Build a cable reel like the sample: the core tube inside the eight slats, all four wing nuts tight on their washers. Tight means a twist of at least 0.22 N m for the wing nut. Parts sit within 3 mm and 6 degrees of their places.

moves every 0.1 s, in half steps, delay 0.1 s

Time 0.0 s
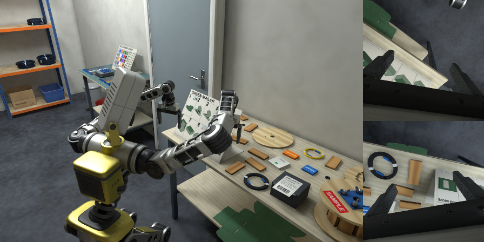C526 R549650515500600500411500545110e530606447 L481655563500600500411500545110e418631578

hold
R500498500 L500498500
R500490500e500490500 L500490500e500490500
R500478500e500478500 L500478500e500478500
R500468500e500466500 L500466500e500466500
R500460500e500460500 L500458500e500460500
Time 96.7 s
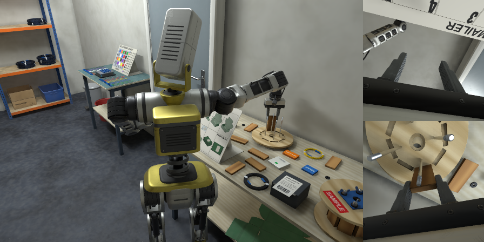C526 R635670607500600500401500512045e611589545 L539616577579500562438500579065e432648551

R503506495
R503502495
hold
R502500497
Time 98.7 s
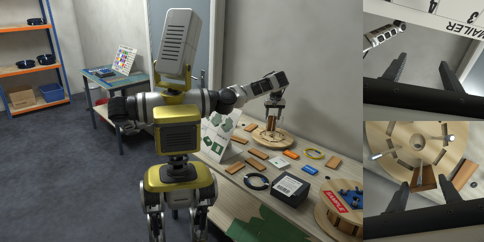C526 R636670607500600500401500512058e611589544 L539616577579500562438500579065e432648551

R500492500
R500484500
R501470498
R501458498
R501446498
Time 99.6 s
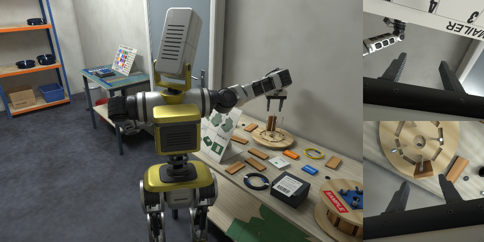C526 R635655606500600501401500511058e613584538 L539616577579500562438500579065e432647551

R477472452503484499500
R473480449504482500500e517634440
R474484452504484500500e501624458
R484490459503490499500e494578472
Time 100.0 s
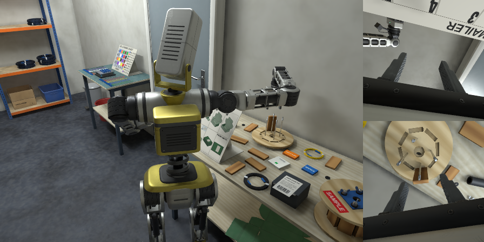C526 R631648596500600504400500500063e619603524 L539616577579500562438500579065e432647551

R492496471500494500503e494542484
R497498486e497516493
R499502494498498499495
hold
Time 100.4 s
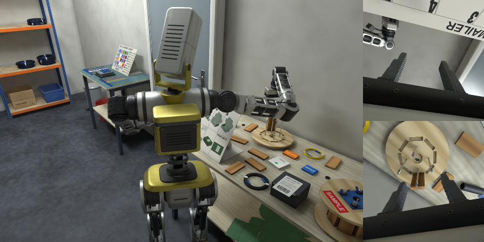C526 R628646590500600505400500495066e617615520 L539616577579500562438500579065e431647551

R500498500500500500500
R500500500
hold
hold
hold
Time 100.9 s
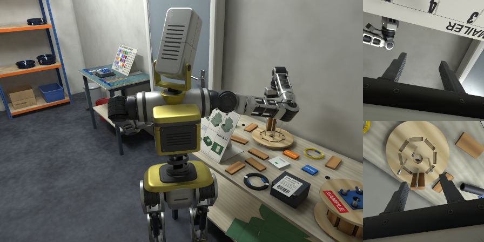C526 R628646590500600505400500494061e617615520 L539616577579500562438500579065e432647551

R498498503500498500500
R493496507501496498500
R490492512502492497500
R486488517502488494500
R483482522503486492500e500484514
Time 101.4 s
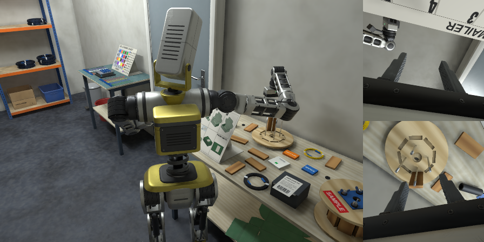C526 R627645592501600506400502491061e618613521 L539616577579500562438500579065e432647551

R479480525503482492500e500484514
R477478525504480491500e502478516
R475476524504478491500e502472511
R475474524503476488500e501468513
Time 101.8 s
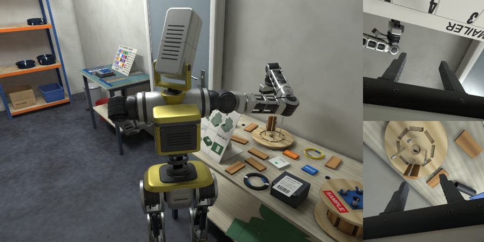C526 R623641597507599508403508479061e618609524 L539616577579500562438500579065e432648551

R477472521501476487500e501462510
R479472517501476487500
R482472512503476485500
R488476504501478484500e502464497
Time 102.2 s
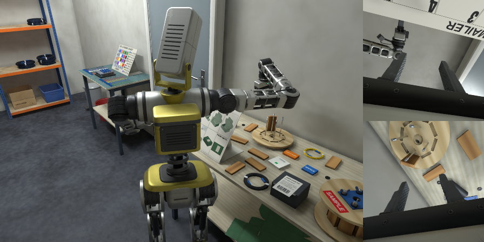C526 R618635601514598511409518462061e618600526 L539615577579500562438500579065e431647550

R492478497500480486500e500460488
R500478488499480487500e500454481
R507482478497484486500e500454474
R511486472496486488500e499454468
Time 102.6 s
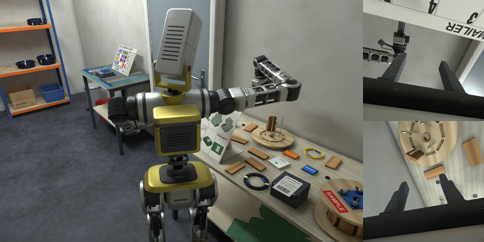C526 R616631601524596514419527448061e618591523 L539616577579500562438500579065e432648551

R518494461495488490500e497458460
R523498453495492492500e497464453
R526504445493496496500e496470447
R526512441494498498500e495476445
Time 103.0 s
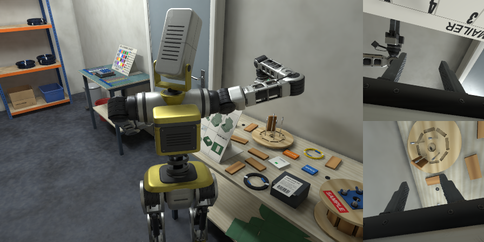C526 R620629593530594513426532440061e618582515 L539616577579500562438500579065e432648551

R525518435494500501500e494484439
R521524430494502506500e494490436
R516532427495502508500e492498435
R511536428497504512500e490504434
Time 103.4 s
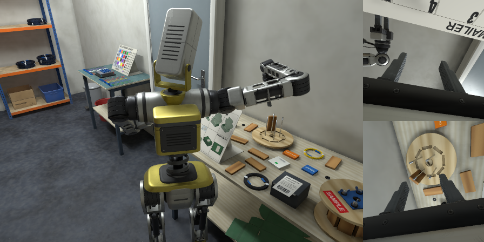C526 R625632579529595510426529439061e617578502 L539616577579500562438500579065e432647551

R502540430497504515500e488512437
R495544435498504518500e488516442
R487546439498506518500e488520445
R481546445500506519500e488524449
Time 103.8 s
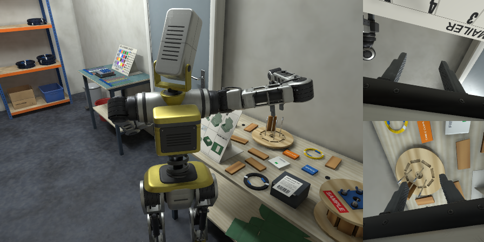C526 R626641564519598508422520441061e614580488 L539616577579500562438500579065e432648551

R477544452502504518500e487526454
R474542459502504518500e487528458
R471538467502504518500e488526466
R471534474504502517500e490526472
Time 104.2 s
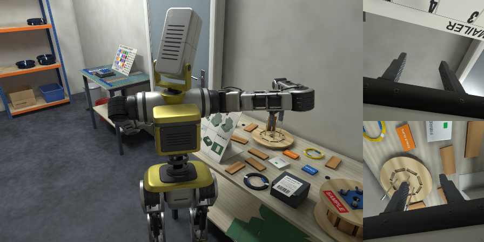C526 R621651554506599509418510444061e611585478 L539616577579500562438500579065e432647551

R474528478503502514500e490520475
R478524483502502511500e491518480
R483518489502502508500e493514486
R487510494500500507500e497510491
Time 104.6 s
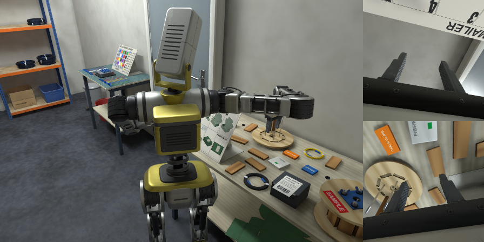C526 R615657549496599511416502445061e609590472 L539616577579500562438500579065e432647551

R493504496500500504500
hold
R500502500
hold
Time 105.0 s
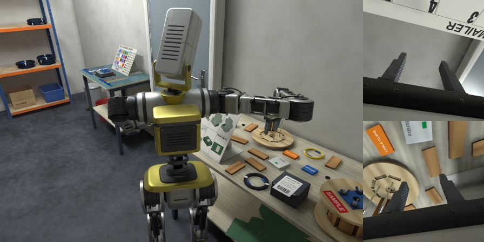C526 R613659548492599511416500446061e608591471 L539616577579500562438500579065e432647551

hold
L499498502503500502500
R500502500 L498496503507500504500
R498506499 L497494508512500508500
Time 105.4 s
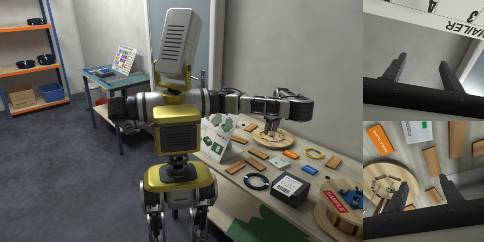C526 R613659548492599511416500446061e609591471 L539615577579500562438498579065e431647551

R498510499502498501500 L495492511517500514500
R497510498 L494492513521500519500
R497510498 L494490513523500520500
R497512498 L494488513526500519500
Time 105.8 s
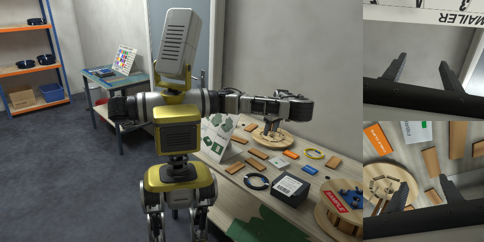C526 R613661548492599512417500445061e608591471 L538614580579500562440481577065e429643555

R497512498500498500500 L495488516526500519503
R497512498 L495488516525500521500
R498514496500498500500 L493488515525500521500
R499514497 L494488513526500519496e484454521
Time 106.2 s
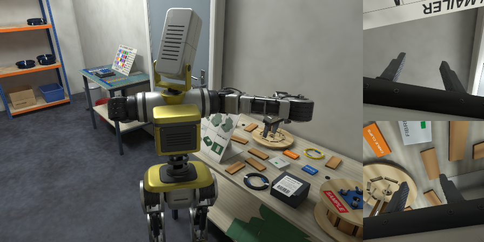C526 R612663547492599512417500444061e608592471 L537611583579500562444458571068e426635559

R498512499500498500500 L494490513526500519495
R497512498 L493488515525500521500
R497512498502498501500 L494488513525500521500
R497512498 L494486513526500519500
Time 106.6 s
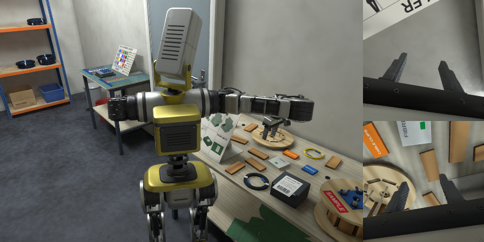C526 R612666547491599512418500443061e609592471 L536609586579500562452438562063e423625563

R497514498 L493488515526500519500
R497514498500498500500 L493490515525500521500
R497512498 L493490515525500521500
R497512498500498500500 L494488513525500521500
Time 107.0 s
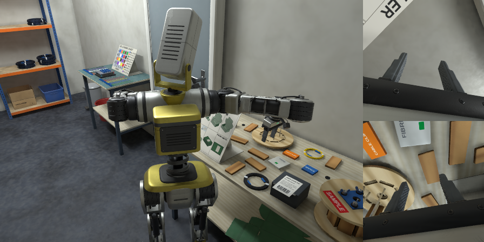C526 R611669546491599512419500442061e609592471 L534606589579500562463420548063e420617566

R497512498 L494490513525500521500
R498512496e499508497 L494492513526500519500
R498512496502498501500 L495494511526500519500
R498512499 L496496509525500521500e495456504
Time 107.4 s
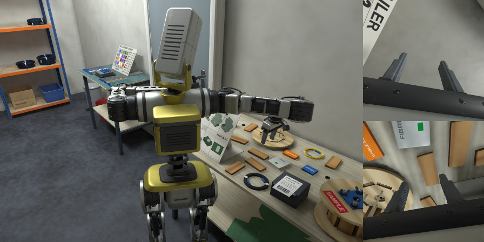C526 R610672546490599512419500441061e609593471 L533604591579500562475408531063e418609567

R498512499500498500500 L499498509525500521500
R498512499 L498498511523500520500
R498510496500498500500 L498498511526500519500
R498512496 L496500509526500519500
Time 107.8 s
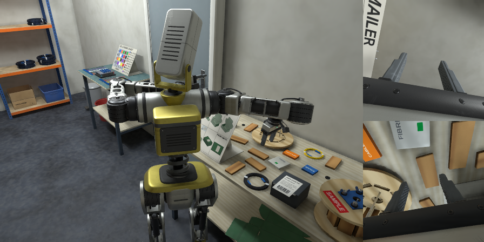C526 R610674545490599513420500440061e609594471 L532604594579500561490401513063e417601567

R497512498500498500500 L497500508525500521500
R497512501 L499498509525500521500
R498512499502498501500 L499500509525500521500
R498514496 L499500509526500519500
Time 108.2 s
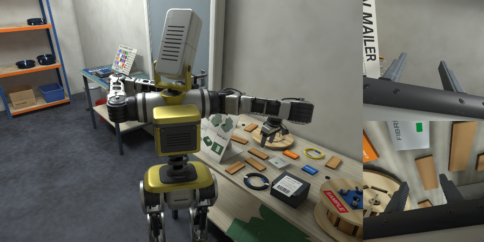C526 R609677545490599513421500439061e609594472 L532604595579500561505400494063e417595567

R497512498 L497500508526500519500
R496512500501498498500 L497500508525500521500e504464498
R497514498 L498500511525500521500e505462496
R497514498 L499500509525500521500
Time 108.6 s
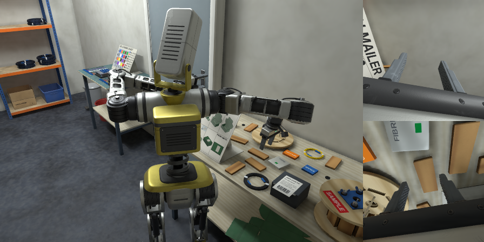C526 R608679544490599513422500438061e609594472 L532603597579500561519405475063e418588567

R498512496500498500500 L499502509523500520500
R497510498 L498498506522500517500
R498508499 L498500506519500515500
R498506499502500501500 L500500504514500511500
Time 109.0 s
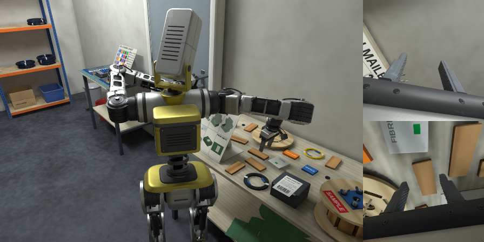C526 R608682544490599513422501437061e609595472 L531604599579500561531414460063e419583566

R498504499 L501500503510500507500
hold
R500502500
hold
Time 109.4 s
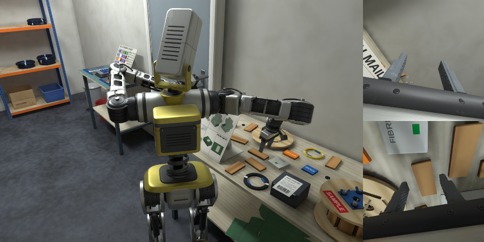C526 R608683544489598514422501437061e609595472 L531604600579500561535418454063e419581566

hold
R500504500
R500510500
R499518497
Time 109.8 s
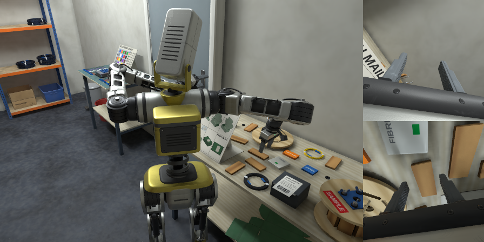C526 R608684544489598514422501437061e609595472 L531604600579500561535418455063e419581566

R499524497
R499532497
R498536499
R498534499e507514512
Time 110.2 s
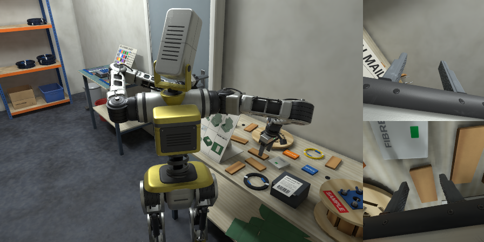C526 R608690543489598514422500437061e611596474 L531604600579500561535418455063e419581566

R499528497e505514510
R501520498e505508508
R500512500e505504508
Re501504503
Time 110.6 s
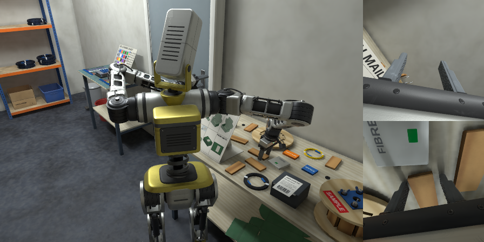C526 R607695543489598514422501437061e612598476 L531604600579500561535418455063e419581566

hold
hold
hold
R501500498500500500460
R501500498500500500460
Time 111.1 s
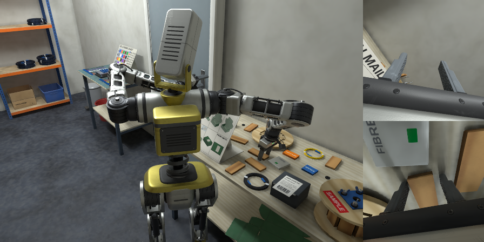C526 R607695543489598514422501437061e612599477 L531604600579500561535418455063e419581566

R500500500500500500460
R500500500500500500490
R500500500500500500490
R500500500500500500490
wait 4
R500494500
R500486500
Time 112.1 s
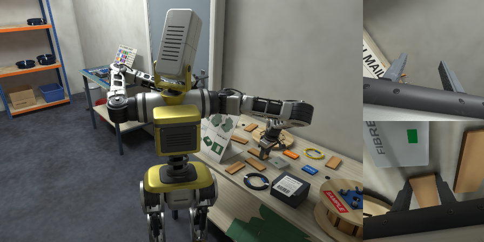C526 R607695543489598514422501437045e612599477 L531604600579500561535418455063e419581566

R497474501
R497464501
R498452506
R501444513e493490486
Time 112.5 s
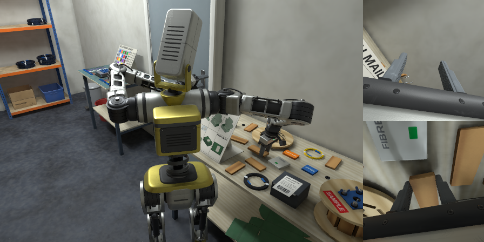C526 R607689543489598514422501437045e611597475 L531604600579500561535418455063e419581566

R505438522e495494492
R509436530e501494503
R510436535e505498510
R512432541500502500500
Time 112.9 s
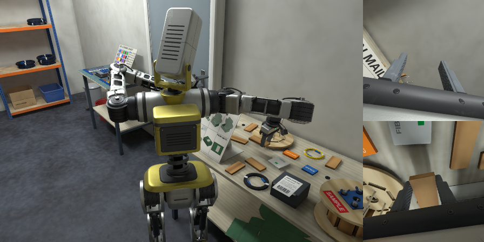C526 R609675548489598514422501437045e610595473 L531604600579500561535418455063e419581566

R513432542
R513436542
R508438543501500503500
R500440545
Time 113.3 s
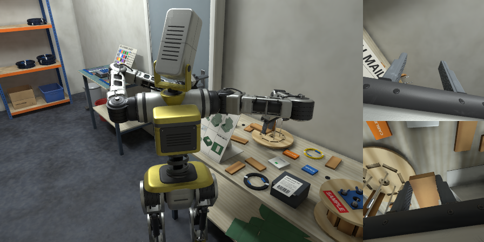C526 R611661557489598514422501438045e612594478 L531604600579500561535418455063e419581566

R488444547503502502500
R478448552507502504500e515512536
R470452554508500505500
R466454557508500505500
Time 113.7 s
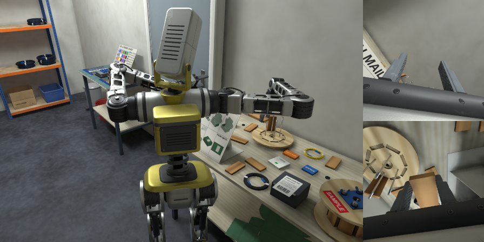C526 R608649568487598517421500438045e615595485 L531603600579500561535418455063e419581566

R461454556506500506500
R461450556506500506500
R462450554508500505500
R464452553508500505500
